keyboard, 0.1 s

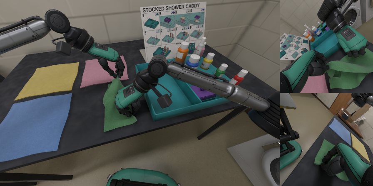R -51 361 197, 0 100 0, -97 0 -26, 1, tips 16 30 124, 21 46 124, 7 46 125, -13 47 122, -27 49 110. L -115 277 330, 0 100 0, -97 0 -25, 0, tips 16 -52 122, 20 -69 124, 3 -64 126, -13 -61 122, -28 -64 109. Base. Head 6 37. Camera 388, -2 77 64, 100 2 0

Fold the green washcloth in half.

R> x1 L> d6 f2 w2
